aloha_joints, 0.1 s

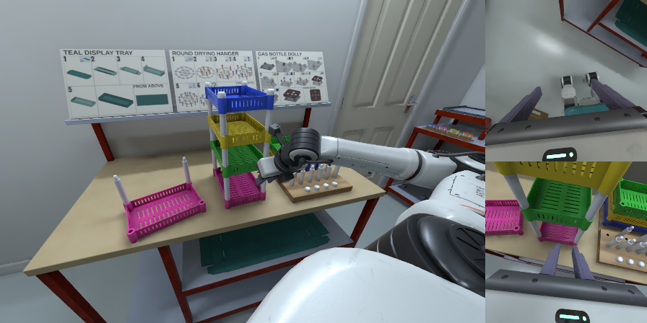R joints 105 109 -100 136 -123 76 60, 385 -501 166, 54 -32 -78, -50 -86 0, 30. L joints 102 36 -71 130 -66 103 -82, 281 117 232, 0 0 -100, 0 -100 0, 128. Torso joints 353. Base. Head -51 30. Camera 127 -70 527, 55 -67 -50, -77 -63 0
[1.772, 0.628, -1.244, 2.268, -1.150, 1.793, -1.426, 1.00, 1.834, 1.899, -1.740, 2.378, -2.153, 1.329, 1.052, 0.24, 0.353, 0.000, 0.000, 0.000, -0.884, 0.523]

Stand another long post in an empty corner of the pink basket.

[1.767, 0.628, -1.249, 2.272, -1.158, 1.790, -1.425, 1.00, 1.879, 2.062, -1.767, 2.313, -2.127, 1.247, 0.839, 0.24, 0.355, 0.000, 0.000, 0.000, -0.884, 0.523]
